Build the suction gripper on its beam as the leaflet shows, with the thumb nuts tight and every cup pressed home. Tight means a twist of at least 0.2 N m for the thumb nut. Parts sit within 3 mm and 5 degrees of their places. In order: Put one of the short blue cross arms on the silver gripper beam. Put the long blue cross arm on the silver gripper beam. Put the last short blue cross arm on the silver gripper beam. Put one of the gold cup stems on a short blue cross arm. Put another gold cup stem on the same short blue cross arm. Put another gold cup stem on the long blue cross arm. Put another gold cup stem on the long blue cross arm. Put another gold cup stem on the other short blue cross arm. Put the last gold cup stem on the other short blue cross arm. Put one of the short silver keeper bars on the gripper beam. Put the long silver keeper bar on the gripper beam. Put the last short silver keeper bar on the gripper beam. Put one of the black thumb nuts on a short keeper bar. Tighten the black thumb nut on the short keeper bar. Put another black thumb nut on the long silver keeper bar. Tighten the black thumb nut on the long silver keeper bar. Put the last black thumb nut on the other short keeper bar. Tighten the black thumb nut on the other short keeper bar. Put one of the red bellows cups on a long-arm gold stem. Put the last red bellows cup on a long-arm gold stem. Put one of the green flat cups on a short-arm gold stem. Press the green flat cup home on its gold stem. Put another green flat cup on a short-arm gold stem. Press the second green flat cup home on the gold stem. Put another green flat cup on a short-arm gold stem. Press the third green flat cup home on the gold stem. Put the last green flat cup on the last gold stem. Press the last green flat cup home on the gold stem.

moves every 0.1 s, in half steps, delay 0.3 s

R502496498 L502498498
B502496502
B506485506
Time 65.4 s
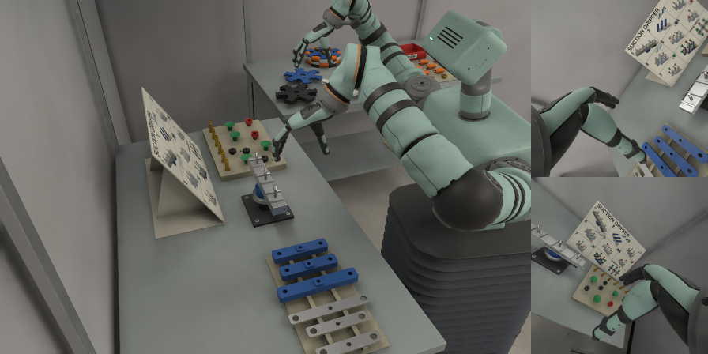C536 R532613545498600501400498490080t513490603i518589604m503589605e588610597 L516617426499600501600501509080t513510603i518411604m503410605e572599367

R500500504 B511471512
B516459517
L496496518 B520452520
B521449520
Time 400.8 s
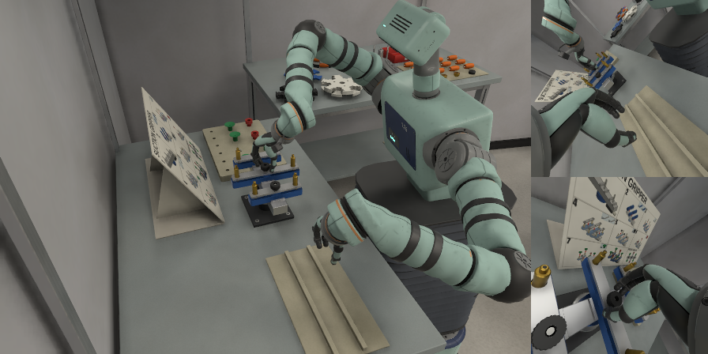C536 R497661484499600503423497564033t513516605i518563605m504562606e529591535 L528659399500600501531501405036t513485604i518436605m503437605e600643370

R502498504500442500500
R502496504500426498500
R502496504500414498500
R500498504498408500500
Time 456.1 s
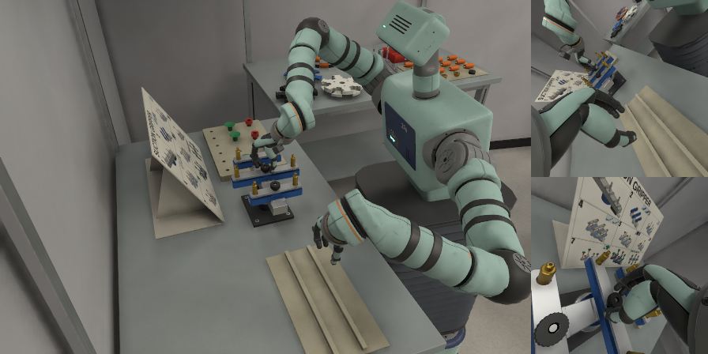C536 R497661483499600503420498559033t512516605i518562605m504562605e531589535 L528659399500600502531501405036t513485604i518436605m503437605e600644370

R502498504500418500500
R502498504500414500500
R502498504498414500500
R500498504498416500500
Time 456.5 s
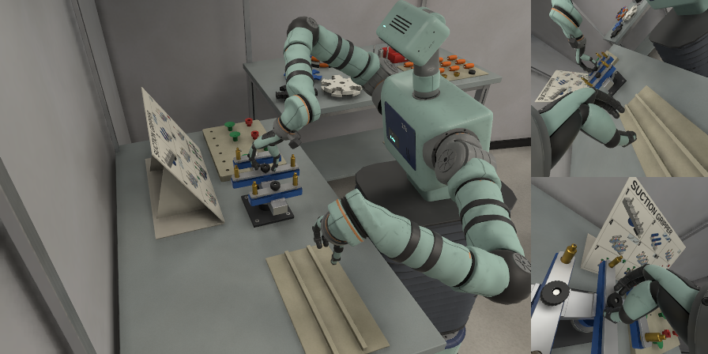C536 R496661484498600502402498518033t512516605i518562605m504562605e525593548 L528659399500600502531502405036t513485604i518436605m503437605e600644370

R500500504500414500500
R500500504500414498500
R502498502498414498500
R502498502498414498500
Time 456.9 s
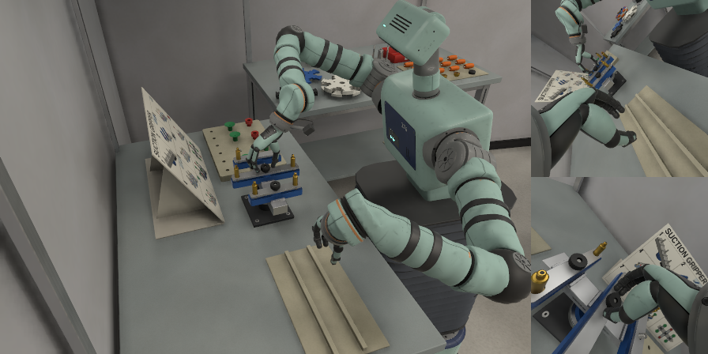C536 R495661483497600501411498454033t512516605i518562605m504562605e518604566 L528659399500600502531501405036t513485604i518436605m503437605e600644370

R500498504498422500500
R500496502498432498500
R502498500500446498500
R502498500500462500500
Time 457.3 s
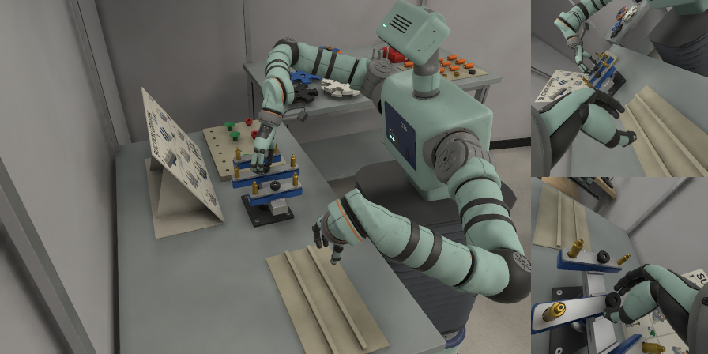C536 R494662482497600499464498407033t512516605i518562605m504562605e515619576 L528658399500600501531501405036t513485604i518436605m503437605e600644370

R504498502500476500500
hold
hold
R502496502
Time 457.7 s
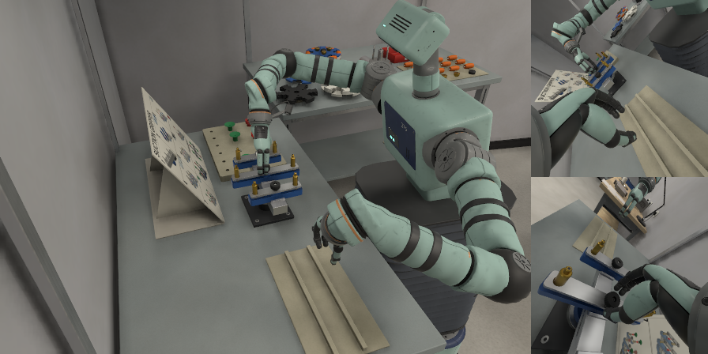C536 R493661480498600498498498400033t512516605i518562605m504562605e514624575 L528659399500600501531501405036t513485604i518436605m503437605e600644370

hold
Rt500506500i500496500m500495500
hold
R502498502498498500500i500496500m500495500
Rt501500500i500496500m500495500
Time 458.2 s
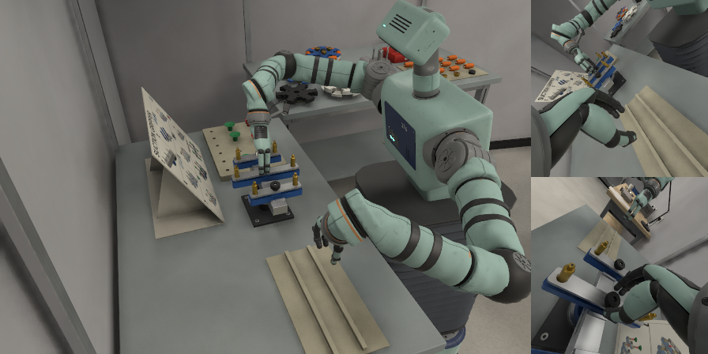C536 R494662480498600498502498400031t512517605i518561605m504561605e513625574 L528659399500600501531501405036t513485604i518436605m503437605e600644370

R502496502500500500500t500499500i500496500m500495500
Ri500495500m500494500
Ri500495500m500494500
Ri501500500m500494500
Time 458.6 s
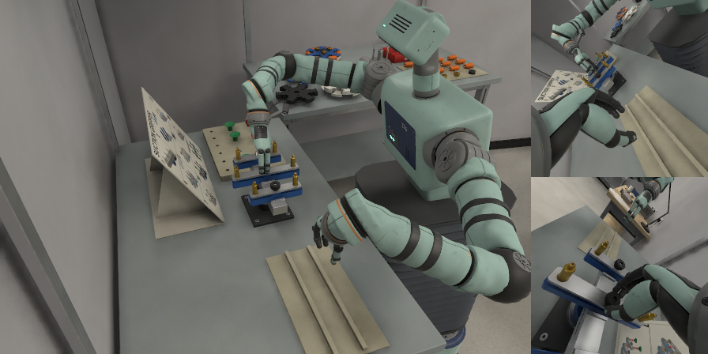C536 R494662480498600498503498400023t513519605i518556605m504554606e513625574 L528658399500600501531501405036t513485604i518436605m503437605e600644370

R502498504t500504499i500499499m500499499
Rt501513497i500493498m500497498
R502498504500504500500t502521494i499488496m500495496
R502496502500512500500t502522493i499486495m500492496
R502496502500520500500i499485495
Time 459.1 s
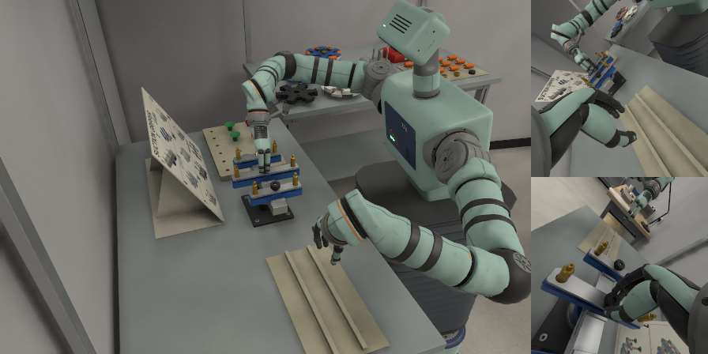C536 R494662480498600498503498400021t512518605i518554605m504550606e513625574 L528659399500600502532501405036t513485604i518436605m503437605e600644370

R502496502500530500500t503522493
R502496502500540500500
R502496502500548500500t504523493
R502496502500552500500t505525492i499485494m501492497
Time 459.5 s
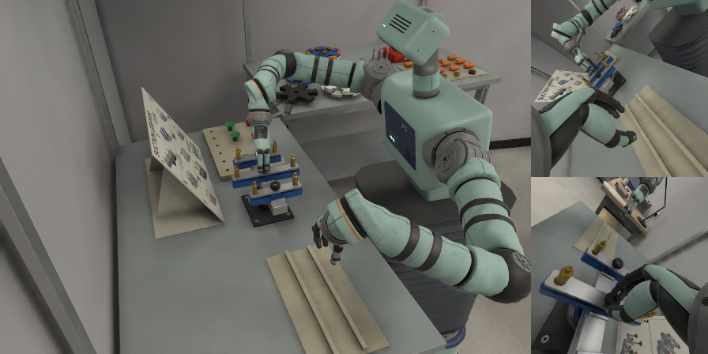C536 R494662481498600498491498400018t511521604i518552605m503550605e514623576 L528659399500600501531501405036t513485604i518436605m503437605e600644370

R502496502500554502500
R504496502500554502500
R504496502500554500500
R504496500500554500500
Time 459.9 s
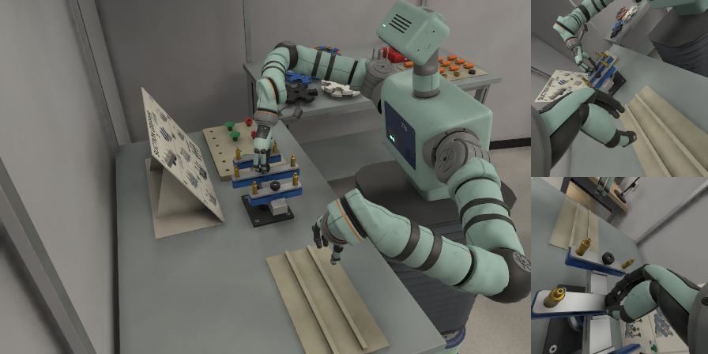C536 R493662482498600499461498408017t510521604i518552605m503550605e515617576 L528659399500600501531501405036t513485604i518436605m503437605e600644370

R504496500500556500500t508524492
R504496500500556500500
R504496500500554502500
R504496498500554500500
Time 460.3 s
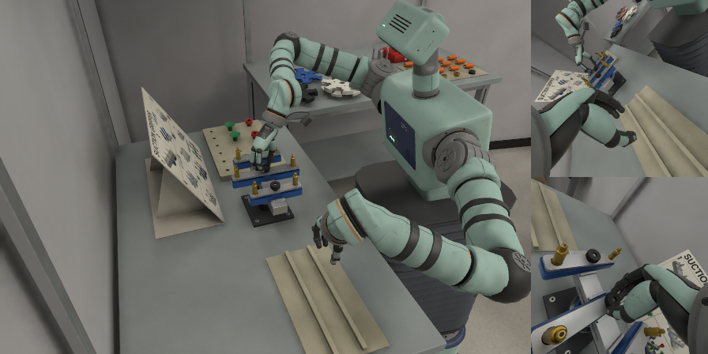C536 R494662483497600500423498436017t509521604i519552605m504550605e517607570 L528659399500600501531501405036t513485604i518436605m503437605e600644370

R504496498500554500500t509525491
R504496498502554500500
R504496498502556500500
R504496498500556500500
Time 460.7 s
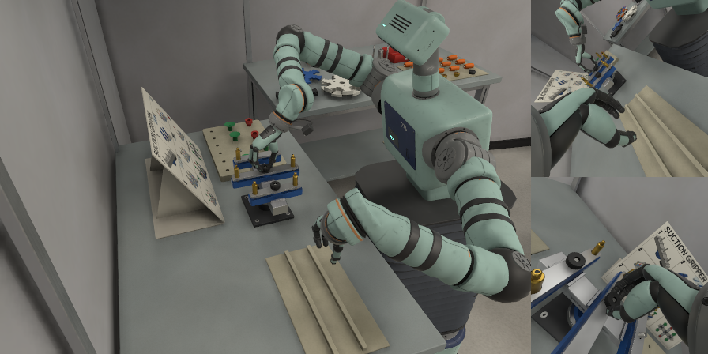C536 R494662484498600500404498473017t510521604i519551605m504550605e520599560 L528658400500600501531501405036t513485604i518436605m503437605e600644370

R504496496500554500500
R504496496502554500500t510525492i498484494m500491496
R504496496500556500500
R504496496500552500500
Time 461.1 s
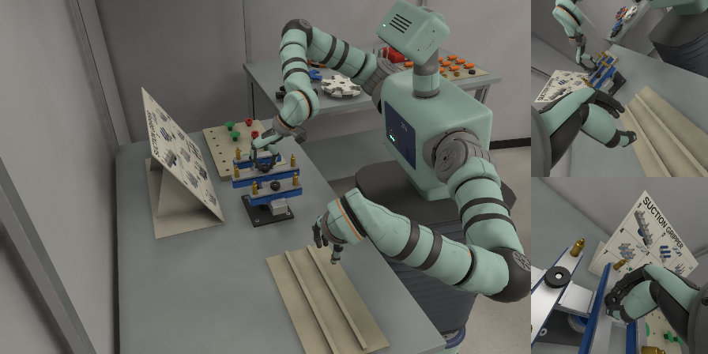C536 R495662485498600501400498509017t510521604i519552605m504550605e523594551 L528658400500600501531501405036t513485604i518436605m503437605e600644370

R502496496500544500500t512524491i497484493
R502498496500534500500
R502496496500524500500
R502496496500516500500
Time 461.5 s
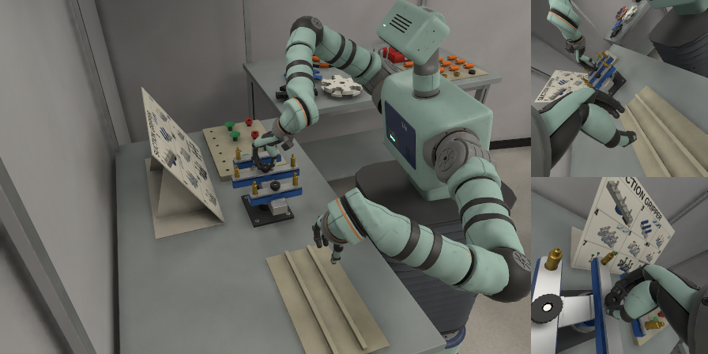C536 R497662485499600502414498551016t510522604i520552605m504551605e530589537 L528658400500600501531501405036t513485604i518436605m503437605e600644370

hold
hold
Rt510518495i499487496m500493497
Rt504506499i500496499m500497499
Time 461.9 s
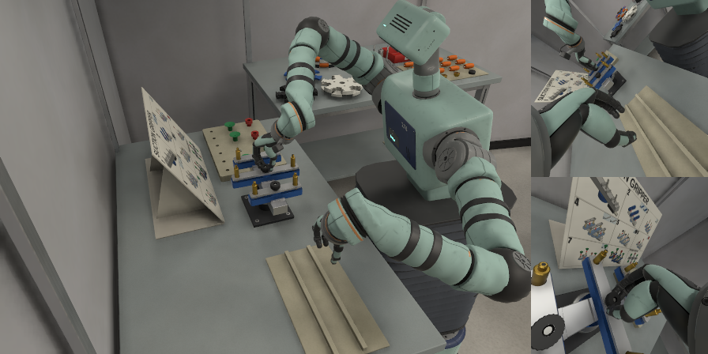C536 R497662484499600502423497564017t510522604i517553605m503551606e531589534 L528658400500600501531501405036t513485604i518436605m503437605e600644370

Rt500499500i500501500m500501500
Rt500499500i500501500
Rt501498500i500501500m501501500
Rt502498500i500502500m501501500
Rt502495500i500505500m501506499
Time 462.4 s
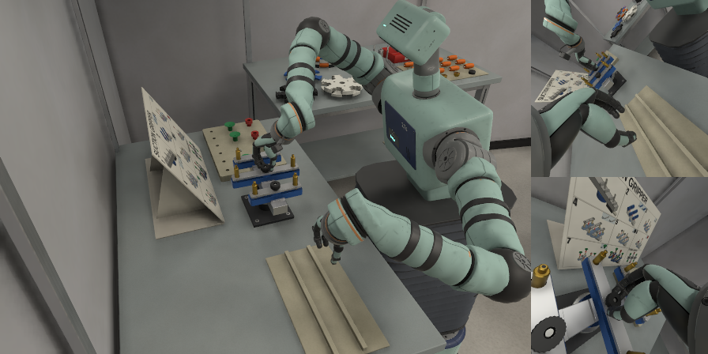C536 R497662484498600502423497564020t508521604i518554606m503553606e531589534 L528658399500600501532501405036t513485604i518436605m503437605e600644370

Rt502495500i500507499m500509498
Rt502498500m500509498
Rt502500500i500503500m500504500
Rm500500501
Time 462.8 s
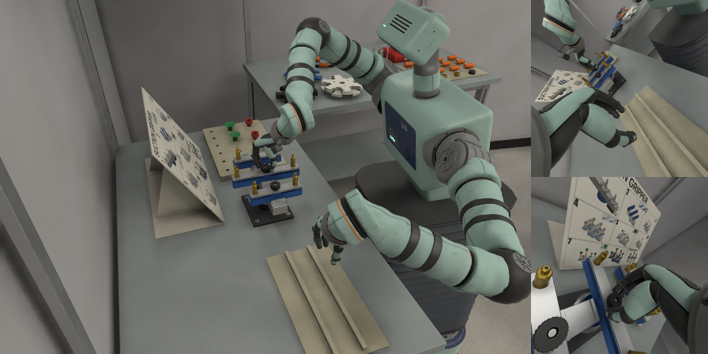C536 R497662484499600502424498564030t510516604i517559605m504559605e531589533 L528659399500600502532501405036t513485604i518436605m503437605e600644370

hold
hold
R502498502500494500500t501500500
R504498502500486500500
R504498504500478500500
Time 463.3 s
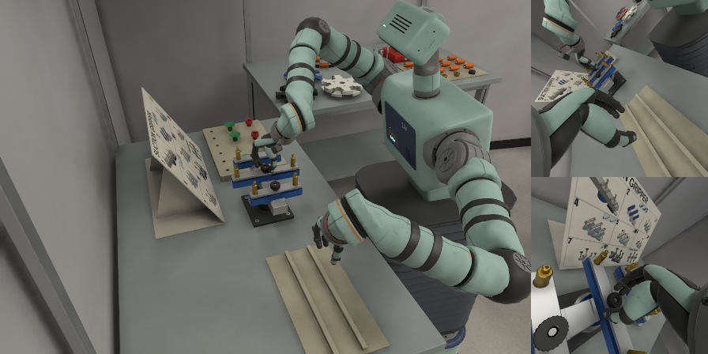C536 R497662484499600502423498564034t512516604i518562605m504563606e531589533 L528659399500600501532501405036t513485604i518436605m503437605e600644370

R502500504500472500500
R502500504500470500500
R502500504500468500500
R504498504500468500500
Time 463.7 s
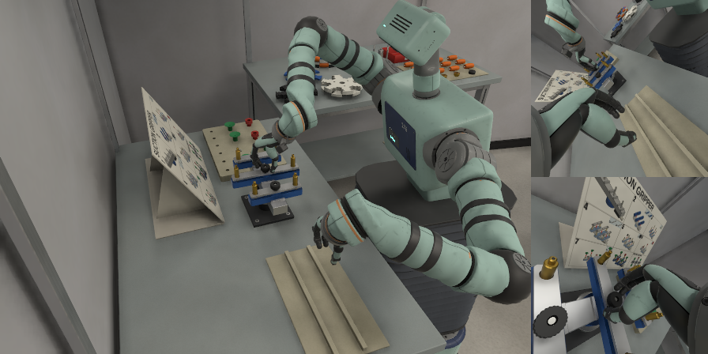C536 R497662484499600502416497554033t513516604i518562605m504563606e530589536 L528659399500600502531501405036t513485604i518436605m503437605e600644370

R504498504500470500500
R502498504500476500500
R502498504500484500500
R502498502500492500500
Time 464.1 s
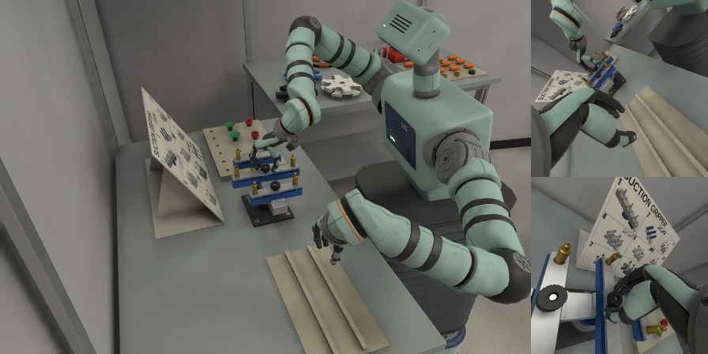C536 R497662484498600502404497529033t513516604i518562605m504563606e527591544 L528659399500600502531501405036t513485604i518436605m503437605e600644370

hold
hold
R502494504
R500494504
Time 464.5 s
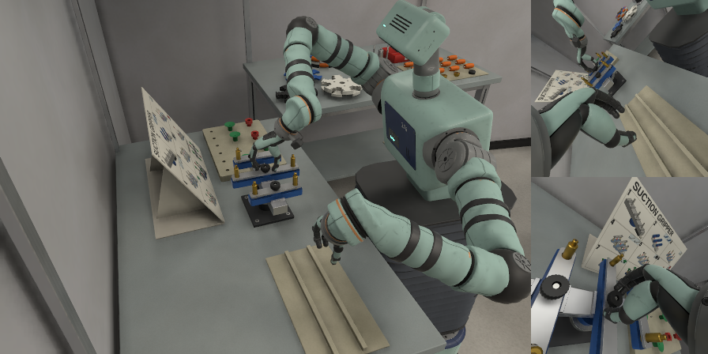C536 R497662484498600502402497522033t513516604i518562605m504563606e526592546 L528659399500600502531501405036t513485604i518436605m503437605e600644370

R500494502
R500494502
hold
hold
hold
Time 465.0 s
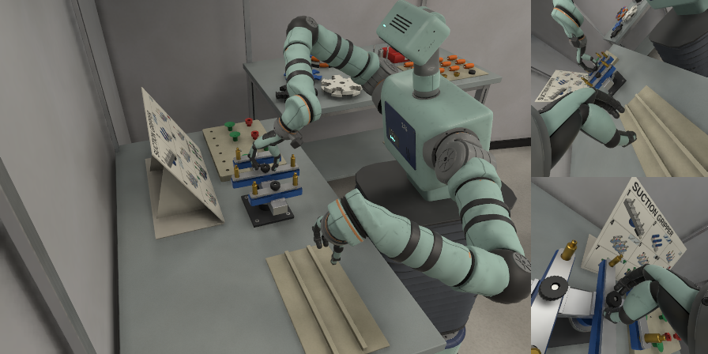C536 R496662484498600502403497522033t513516604i518562605m504563606e526591546 L528659399500600501531501405036t513485604i518436605m503437605e600644370

Rt500504500i500495500m500494500
hold
Rt500504501i500494500m500494500
Rt500504501i500494500m500494500
Rt500504500i500494500m500494500
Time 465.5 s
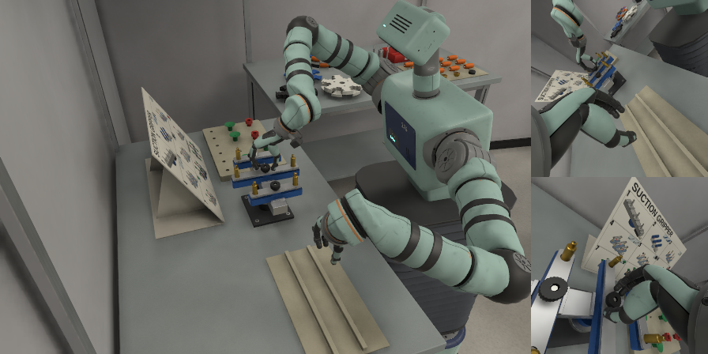C536 R496662484498600502403497522029t513518604i517560605m504560606e526591547 L528659399500600501531501405036t513485604i518436605m503437605e600644370

Rt500501500i500496500m500494500
Rt500509497i500495498m500497498
Rt502522493i499487495m500494496
Rt504534485i499479491m500490494
Rt504535484i499477490m501488495
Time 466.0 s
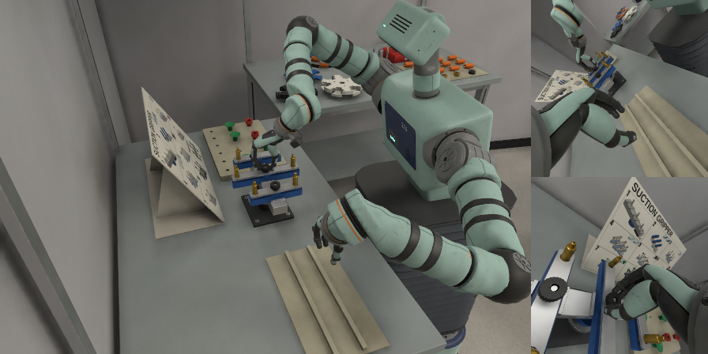C536 R496661484498600502403497522021t513520605i518554606m504553606e526591547 L528659399500600501531501405036t513485604i518436605m503437605e600644370

Rm501488495
R502496504498504500500
R502496504498514500500
R502496502500522500500
R502496502500526500500
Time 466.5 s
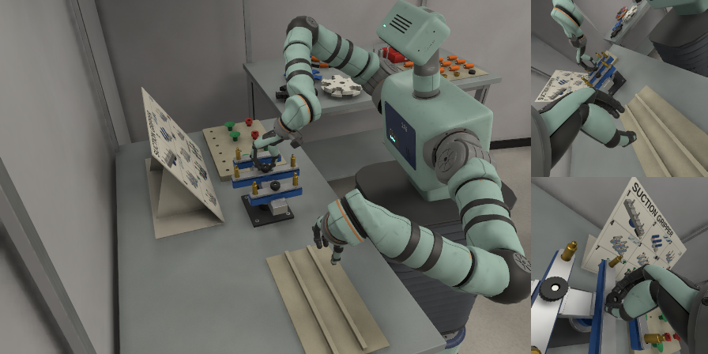C536 R496662484498600502403497522017t513523604i518553605m504553605e526591547 L528659399500600501532501405036t513485604i518436605m503437605e600644370

R502496504500526500500
R502498504500526500500
R502496504500526500500
R502496504500524500500t508534484m500487494
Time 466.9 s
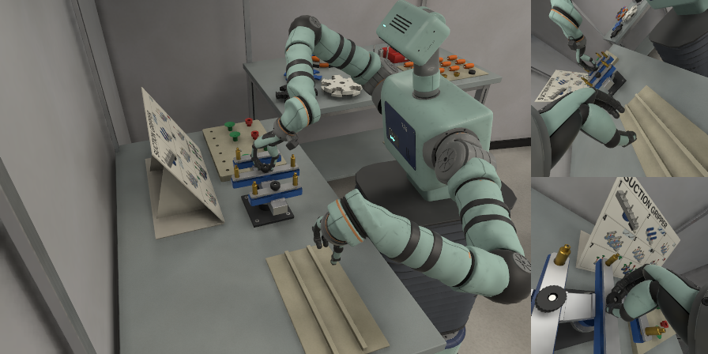C536 R497662484498600502408498539017t511523604i519553605m504553605e528589541 L528659399500600502531501405036t513485604i518436605m503437605e600644370

R502496506500524500500
R502496506500526500500t511534484
R502496506500520500500
R504496506500510500500t513534483
